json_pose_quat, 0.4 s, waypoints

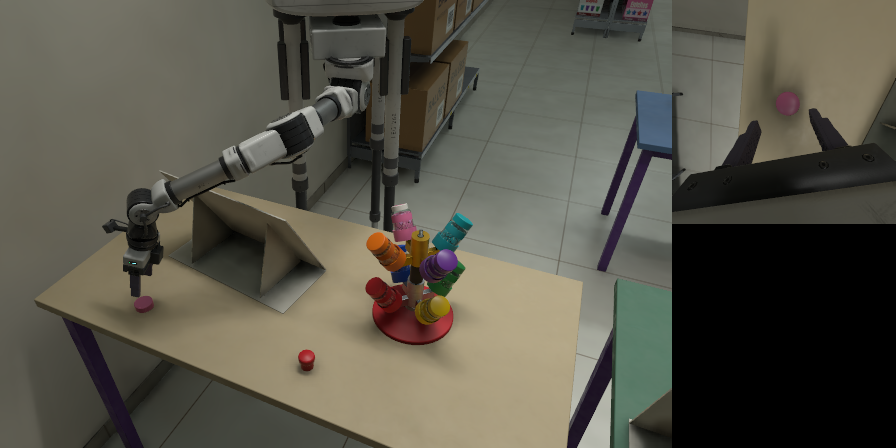R 661 -556 92, 0 -24 -97, -99 14 -3, 68. Base. Camera 1608 -149 926, -80 6 -59, 9 100 -2
{"arm": {"position": [0.661, -0.556, 0.092], "rotation": [0.080, 0.648, -0.752, 0.092], "gripper": 0.068}, "base": [0.000, 0.000, 0.000]}

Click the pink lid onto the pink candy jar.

{"arm": {"position": [0.655, -0.572, 0.041], "rotation": [0.090, 0.708, -0.694, 0.094]}}
